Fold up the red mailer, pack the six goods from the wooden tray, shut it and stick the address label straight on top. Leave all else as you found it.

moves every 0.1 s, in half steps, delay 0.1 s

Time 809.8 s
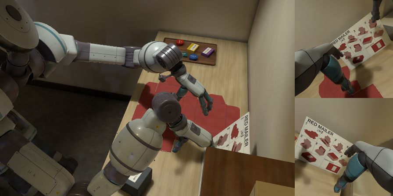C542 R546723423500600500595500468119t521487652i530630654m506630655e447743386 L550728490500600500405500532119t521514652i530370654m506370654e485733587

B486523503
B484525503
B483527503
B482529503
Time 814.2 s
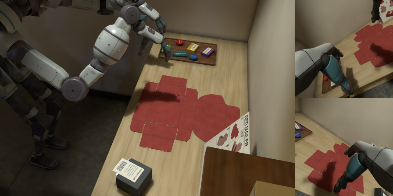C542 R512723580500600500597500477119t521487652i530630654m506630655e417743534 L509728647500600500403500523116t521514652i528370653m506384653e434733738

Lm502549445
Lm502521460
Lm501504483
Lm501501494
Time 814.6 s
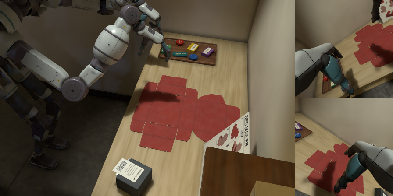C542 R512723580500600500597500477119t521487652i530630654m506630655e417743534 L509728647500600500403500523083t521514652i522374654m508445595e434733738

Lm500500498
Ri499500500m500497500
Ri497500500m500476497
Ri494500500m501442479
Ri493500499m502431450
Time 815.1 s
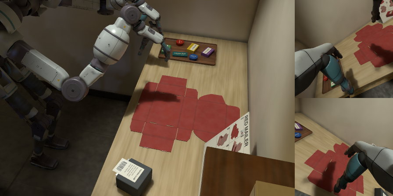C542 R512723580500600500597500477119t521486652i529630654m506624654e417743534 L509728647500600500403500523083t521514652i522374654m508446593e434733738

Rm502451445
Rm502480460
hold
Rm501499494
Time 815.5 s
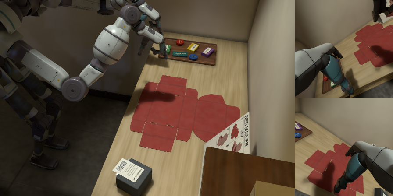C542 R512723580500600500597500477084t521486652i522626654m508555599e417743534 L509728647500600500403500523083t521514652i522374654m508446593e434733738

Ri499499500 Lt500499500i499501500
R505508473500498500500t500504501i499496500m500500499e492488461 L516506487502502501500t500496501i499505500
R511518433500496503500t500507501i499493500e478484431 L536516470500504503500t500493501i500507500
R517528395502496504500t500510501i500493499e469492428 L553524454502506504500t500491501i500507499
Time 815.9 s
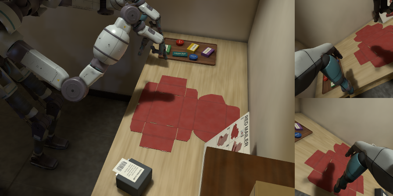C542 R512724577500600499598500478078t522488652i521619656m509554593e415741527 L511729646499600500403499524078t522512652i521381656m508446593e436733735

R520536382503494505500t500511501i500493499e464502437 L561528447502506504500t500489501i500506499
R521538381503492505500t500511500i500493499 L566530448502508504500t500489500i500507499
R520534382502492504500t500511500i500492500 L567530450502508504500t500489500i500508500
R520534382500494506500t500511500i500490497 L569528448502506504500t500489500i500510497
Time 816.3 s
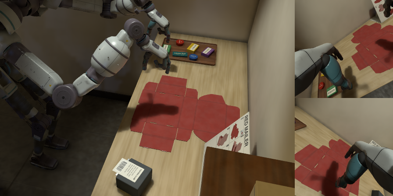C542 R516730555496600501598504482063t522500654i521612655m509554593e410741517 L522734636496600502404495528063t522500653i521388655m508446593e441733726

R520534379500494506500t500509499i501489491 L568530445502506504500t500491498i501511491
R521532378502494504500t500510493i502489486 L568530445500508503500t501490492i502511485
R521534378500494503500t502511486i503491483 L568532445500508503500t502489486i503510484
R520534379500494503500t502510482i501497492 L567530447500506503500t502489482i501503492
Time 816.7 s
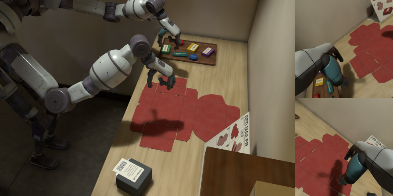C542 R521738527491600501599509488039t522515650i523596643m509554593e404738506 L538741624491600503406490534040t522485649i523404643m508446593e450731707

R518536381500494503500t501504489i501497494 L569530448502506501500t501495490i501503495
R521536384500494503500t500504492 L569532454502506501500t500496493
R529538385499494504500t500502500i500498499m500500499 L568534458502506501500t500495497i500502500m500500499
R544542406500496503500t500500501i500499500m499500500 L563534467t500499499i500499500
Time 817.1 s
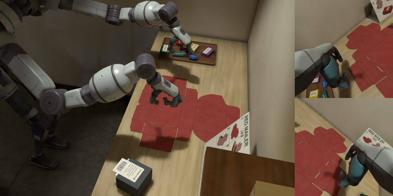C542 R525746501487599501599513493029t524523635i525591635m509554593e403733501 L553748613487599505408486538029t524476635i525409636m508446593e455726690

R558542439500498500500t501502499m499500500 L558534476t500499499i500500499e516476451
R548532472t501503499i501496499m500500499 L540526487500500497500t500500504i501504498m500500499
R522512493t500499499i500500499m501500499 L518510497t500503503i500499500
Rt500500499i500501500m501500500 Lt500500499i499500500m500500501
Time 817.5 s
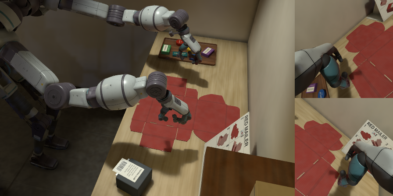C542 R535754490485599502599515495026t524526635i525589635m508555592e409726505 L563754608486599506409485539026t524474636i525410635m508445592e457722682

Rm500500501 Li499498500m500500501
hold
hold
R504504501 L504504501
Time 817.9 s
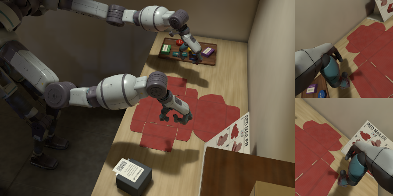C542 R534753490486599501599514494027t524525634i525591635m508554593e409727505 L562753609488599505409486539027t524475634i525409635m508445593e457723683

R504502501
hold
L500500500
R500500500
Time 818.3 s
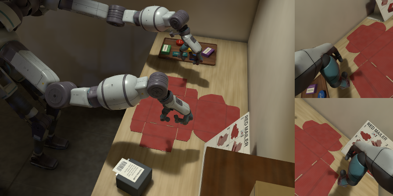C542 R535754490486599501599514494027t524525634i525591635m508555593e409727505 L563754609488599505409486539027t524474633i525409635m508445593e457722683

hold
R502506501 L500504500
R500518503e503514503 L499516502e498524490
R500534503500500503500e505536507 L499534502500500503500e497552482
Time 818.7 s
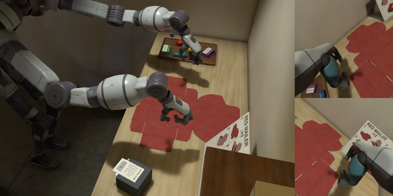C542 R535754490486599501599514494027t524525634i525591635m508555593e409728505 L563754609488599505409487539027t524474633i525409635m508445593e457724682

R500552500e508558507 L500552500e499572480
R503558500e506566508 L501560498e499576483
R503552500e505562507 L501552498e498570487
R499542502e505556504 L498544499e498562487
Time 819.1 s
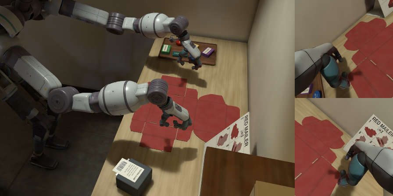C542 R535766490485599501599515494027t524525634i525591635m508555593e411741507 L563766609486599505409485539027t524474633i525409635m508445593e456740679

R499540502e503552503 L499540502e499558489
R500536500e504548501 L500536500e501554490
R501540498e503550503 L500540500e501554490
R501538498e505550504 L501538498e501554490
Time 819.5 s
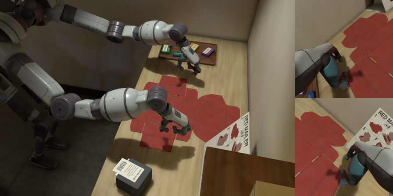C542 R535774490485599501599515494027t524525634i525591635m508555593e411752507 L563774609486599505409485539027t524474633i525409635m508445593e456752677

R500536500e505550504 L501536498e500554487
R500526500498500499500e506548502 L501524498e502550486
Re505530504 L500512500501500498500e499536486
R502500501 L500500500e498514490
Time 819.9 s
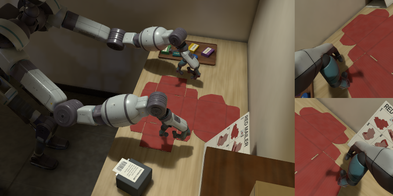C542 R535781490486599501599514494027t524525634i525591635m508555593e412760508 L563781609486599505409485539027t524474633i525409635m508445593e457760674

hold
hold
hold
R500506500 L500508500
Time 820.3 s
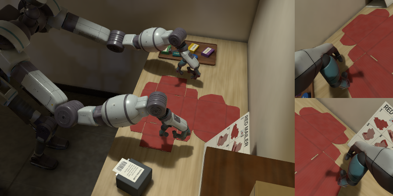C542 R535780490486599501599514494027t524525634i525591635m508555593e413760508 L563780609487599506409486539027t524474633i525409635m508445593e456762673

R496524499 L497524500
R493542496 L493544499
R494550498 L494550498
R496542499 L497544497
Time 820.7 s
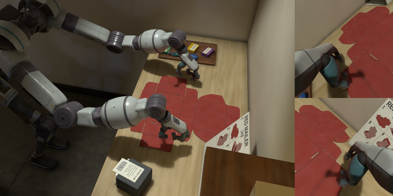C542 R534785490486599501599514494027t524525634i525591635m508555593e411763508 L562785609487599506409486539027t524474633i525408635m508445593e455765674

R497532500 L498534499
R497524500 L496524502
R489514504 L488512505
R479504509 L478506510
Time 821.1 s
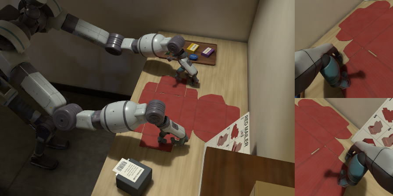C542 R534792490486599501599514494027t524525634i525591635m508555593e409766509 L562793609487599506409486539027t524474633i525409635m508445593e453768674

R472500518 L472502520
R469500529 L468500531500502500500
R466500539 L467500538
R465500544 L468500543i500501500
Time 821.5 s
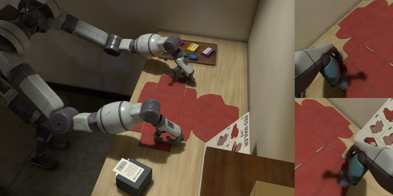C542 R528793495486599500599514494027t524525634i525591635m508555593e403774508 L555793613488599506409487539027t524474633i525408635m508445593e449775682

R465502544 L466500545
R466500542 L464500545
R465500544 L463502542
R466502545 L465502544
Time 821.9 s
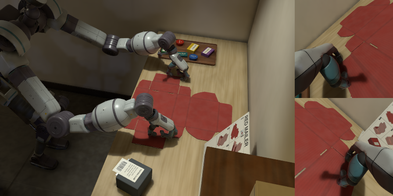C542 R520792504487599500599513494027t524525634i525591635m508555593e397781508 L548793623488599506409487540027t524474633i525409635m508445593e444780691

R466502545 L465500544
R464500545 L465500546
R464500545 L465500544
R466500545 L468500543
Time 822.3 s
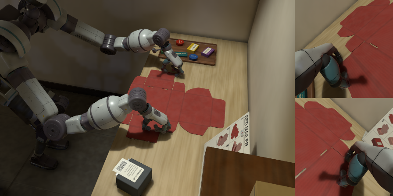C542 R513793512487599500599513494027t524525634i525591635m508555593e394785509 L541793631488599506409487540027t524474633i525409635m508445593e440784698

R466500545 L468500543
R466502545 L466502545
R465502544 L465502544
R465502544 L465500544
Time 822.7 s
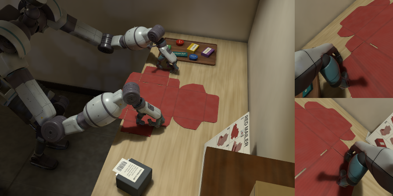C542 R505793523487599500599513494027t524525634i525591635m508555593e388792511 L533793642488599506409487539027t524474633i525409635m508445593e433788709

R465502544 L466500542
R470500540i500499500 L470498540
R487488521 L488486526
R504470498 L507468514
